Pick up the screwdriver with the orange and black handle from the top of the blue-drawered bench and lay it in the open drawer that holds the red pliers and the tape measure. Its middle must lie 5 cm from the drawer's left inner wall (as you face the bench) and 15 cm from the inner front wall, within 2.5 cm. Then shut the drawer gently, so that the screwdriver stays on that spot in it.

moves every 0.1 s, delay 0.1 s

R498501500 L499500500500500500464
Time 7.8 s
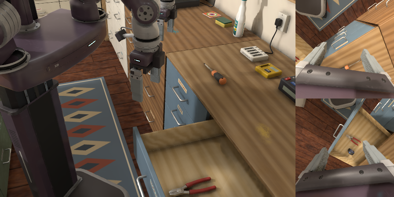C536 R496615420500600500547500588094e446511424 L518638562500600500548500588094e491520543

L503502498500502500500
L510505496501504499500
R499500499 L521510492501508499500
L534514489502512499500
L545518486502516498500
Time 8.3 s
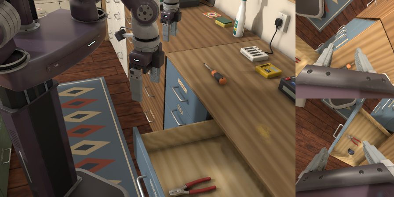C536 R496615421500600500547500588094e446511424 L525641560500600501555499584058e495522542

L553521483502519497500
L556522481502521497500
L556521480503521497500
L555521479502521496500
L554523479502521495500
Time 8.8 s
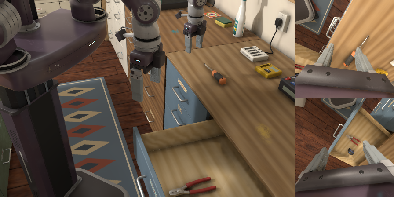C536 R496615420500600500547500588094e446511424 L556652549505600504582494556058e513541533

L551522481501520496500
L547520483501518496500
L537515486501514496500
L525510490501509497500
L514505494500505498500
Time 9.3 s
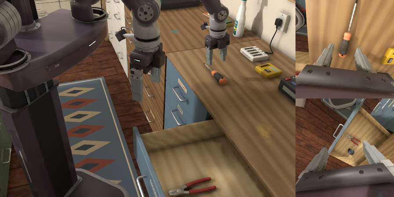C536 R497615420500600500547500588094e446511424 L577662541510599504594489531058e521559527

L505502498500502498500
hold
hold
hold
L499500499
hold
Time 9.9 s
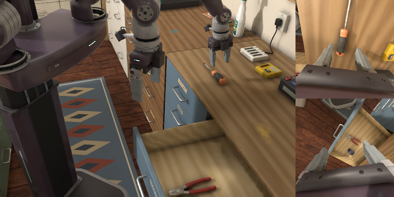C536 R496615420500600500547500588094e446511424 L579662541512599504595488529058e521560527

L498500499
hold
hold
L498501499
L498506496
L498512493500501500500
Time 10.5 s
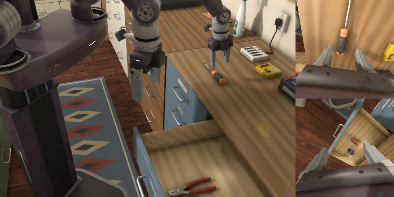C536 R496615420500600500547500588094e446511424 L579663540512599504595488529058e521560527

L499521491
L500527490500501500500
L500529492
L500526496
L501520499
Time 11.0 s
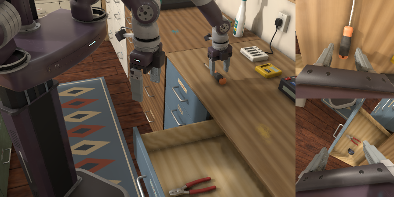C536 R496615420500600500547500588094e446511424 L579675536511599504595488528058e522572525

L501516500
L500509500
hold
hold
hold
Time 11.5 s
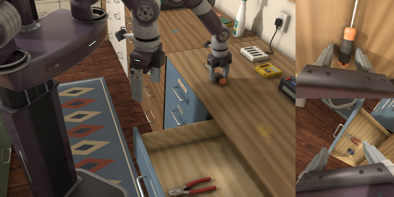C536 R496615420500600500547500588094e446511424 L580680536511599504595488528058e522577525

L498500500500500499460
L498500500500500499460
L499500500500500500460
L499500500500500500490
L498497500500500500490
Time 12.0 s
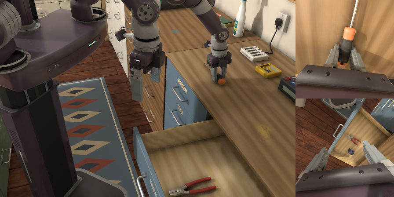C536 R496615420500600500547500588094e446511424 L580680536512599503595488528032e522577525

L497491499500500500490
L496481498
L495470496500499500500
R498501499 L491465490500496500500
L488466481500492500500
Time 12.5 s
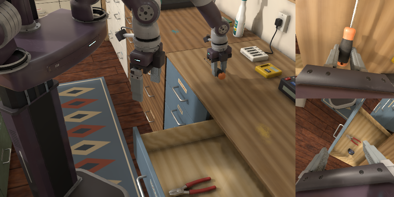C536 R496615420500600500547500588094e446511424 L578669535513599504594487531032e522563524

L486471474500489501500
L486478471500488501500
L487485474500489501500
L490490481500492501500
L493494489500495501500
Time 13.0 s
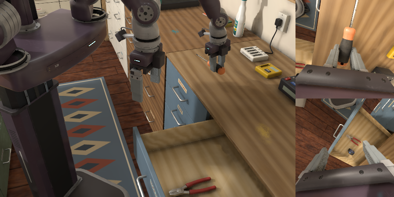C536 R496615420500600500547500588094e446511424 L572659523512599506587487547032e520551517

hold
hold
hold
L497500493500496500500
L493501486500492500500
L488501476500486500500
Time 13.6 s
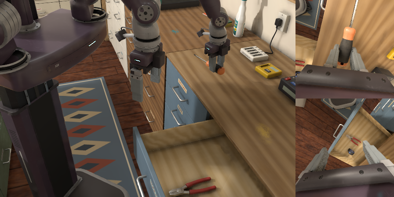C536 R496615421500600500547500588094e446511424 L571658520510599506585488551032e519549514

L484501468500480500500
L481502461500476500500
L481502459500474500500
L481502458500473500500
L481503457500472500500
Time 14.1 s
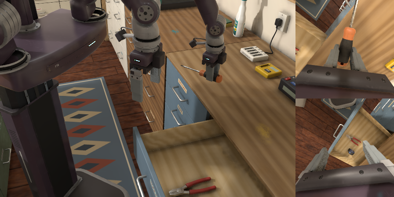C536 R496615420500600500547500588094e446511424 L562659502507599510557487581032e516546499

L480506457500472500500
L480508457500472500500
L479513457499473501500
L480518458499473500500
L481526460499474500500
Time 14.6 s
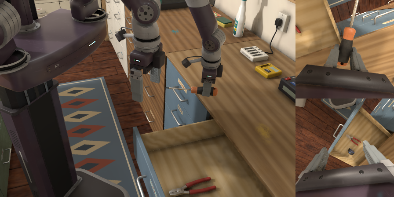C536 R496615420500600500547500588094e446511424 L552663479501599513510487599032e513551484

L482534464499477500500
L485541471499482500500
L488545477499486500500
L492549484499490500500
L495551490499493500500
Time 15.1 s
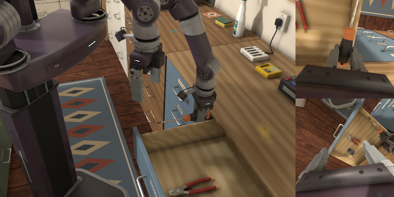C536 R496615420500600500547500588094e446511424 L545680464497599513477487597032e512566475

L498552496
L500550500
L500548501
L500542501
L499533501
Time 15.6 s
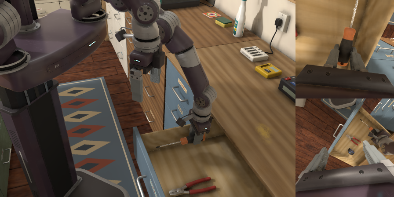C536 R496615420500600500547500588094e446511424 L544708462495599512471487595032e508600476

L499523500
L500517500
L500515500500500499500
L499509500
hold
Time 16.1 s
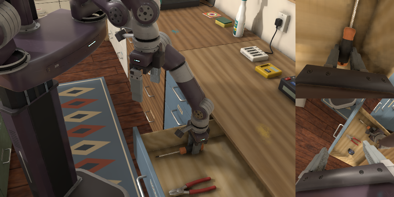C536 R496615420500600500547500588094e446511424 L543719462496599512471487595032e503613478

hold
L500501500
hold
hold
hold
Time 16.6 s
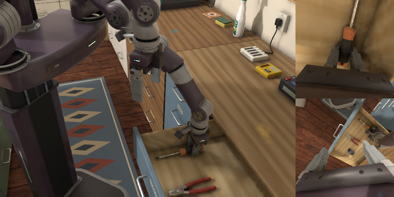C536 R496615420500600500547500588094e446511424 L543719462496599512471487595032e503613478

hold
L500501501
L500502501
hold
hold
L500502501500500500516
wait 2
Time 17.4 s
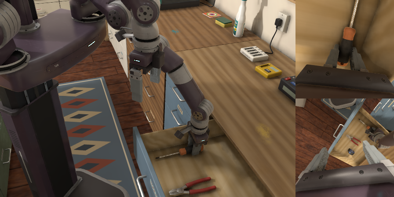C536 R496615420500600500547500588094e446511424 L544719462496599512471487595046e503614479

hold
L499499499
R496501495 L499492499
R493501489 L499483499
R488501480 L498471498
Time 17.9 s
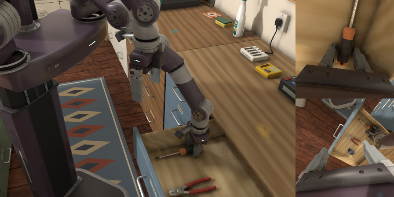C536 R496615419500600500547500588094e445511423 L544717462496599512471487595048e505608477

R484500473 L495461498
R481500466 L490452497500500500500
R479500462 L485446496
R477500459 L477446494
R476500458 L469451491500500500500
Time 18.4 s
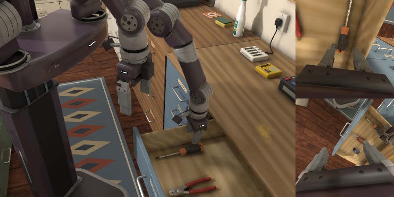C536 R488615405500600501547499588094e441509417 L540697461498599511471489595048e510582473

R479500463 L458461488499500499500
R483501469 L449471486499500499500
R487501477 L443483486499500499500
R490501485 L442493486498500499500
R495501493 L441499486498500498500
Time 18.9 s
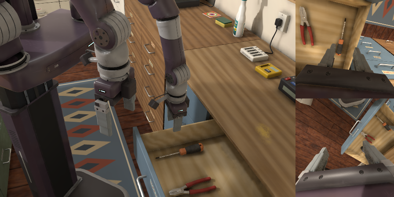C536 R478615387500600501547499588094e436508409 L518678454501600509471491595048e499556465

L441502485498500498500
L440502484497500498500
L441503485497500498500
L444511487497500498500
L454521490498500498500
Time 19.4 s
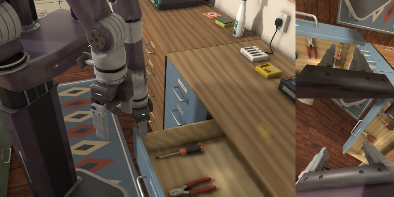C536 R477615385500600500547500588094e436508408 L485678445507600505471497596048e470555458

L473533495498500499500
L493540500
L502535502
L503525502
L502514502
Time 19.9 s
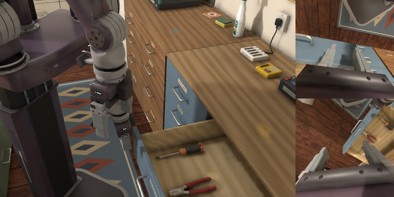C536 R478614385500600500547500588094e436508408 L477693444508600503471499596048e466571458

L500505502
hold
hold
hold
hold
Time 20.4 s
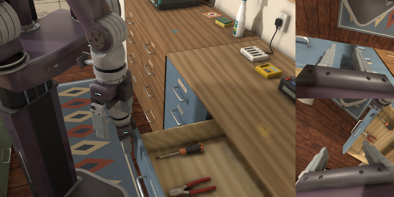C536 R477615385500600500547500588094e436508408 L477695444508600503471500596048e466572458

hold
R499501502
hold
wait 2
L504501502
L508501503
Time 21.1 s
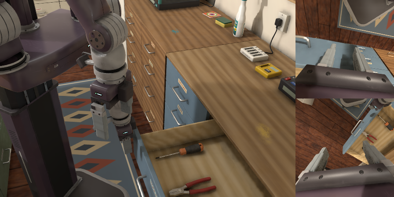C536 R477615385500600500547500588094e436508408 L478695444508600503471500596048e466572458

L511501504
L513501505500500499500
L514501505
L514501505500500498500
L515502506501500497500
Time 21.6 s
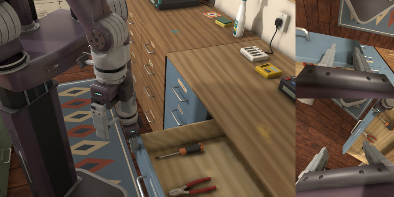C536 R477615385500600500547500588094e436508408 L484696446509600503471500596048e470572460

L518503507502500496500
L522502509502500495500
L528501510502500493500
L533501511502500492500
L537501512502500491500
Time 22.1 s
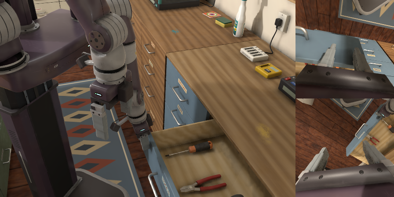C536 R477615385500600500547500588094e436508408 L496696450518598506471499596048e473575465

L538501512502500491500e511505508
L538502512503500491500
L538501512503500491500
L538501512503500491500
L539501512502500491500
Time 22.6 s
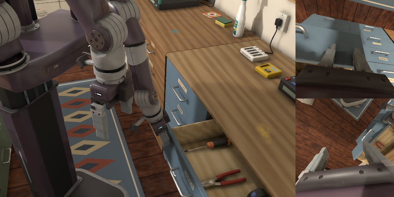C536 R477615385500600500547500588094e436508408 L518697456534593511471499596048e479581472

L539502513502500491500
L539501513503500491500
Re499498501 L539501513503500491500e512510506
Re499498500 L539500512502500491500e513510505
Re499498500 L537500512502500491500e513509504
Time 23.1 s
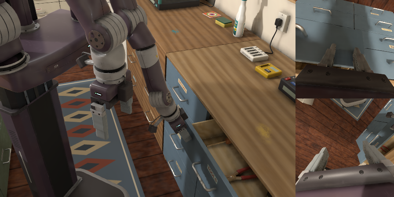C536 R477615385500600500547500588094e436508408 L538697463548586515471499596048e485588476

Re499498500 L535501511502500493500e514509503
Re500498500 L532501510501500495500e514508504
L527501508501500497500
L522500507
L518500506
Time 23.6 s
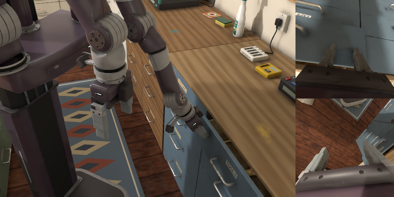C536 R477615385500600500547500588094e436507408 L554697467554582517471499596048e492592478

L514500506
L511501505
L508501504
L507501503
L506501503
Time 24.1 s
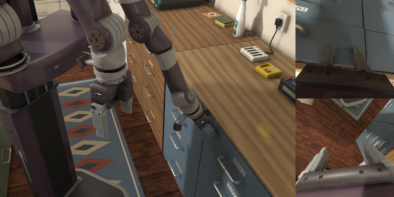C536 R477615385500600500547500588094e436507408 L560697469555582517471499596048e495593479

L504501502
hold
hold
hold
L494499499
L486497496
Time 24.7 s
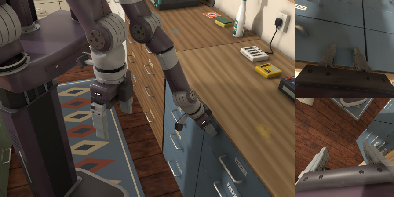C536 R477615385500600500547500588094e436507408 L561697469554582517471499596048e495593479

L473492492499499502500
L466484490498500504500
L466476490498500506500
L470472492498500508500
L478477495498500508500
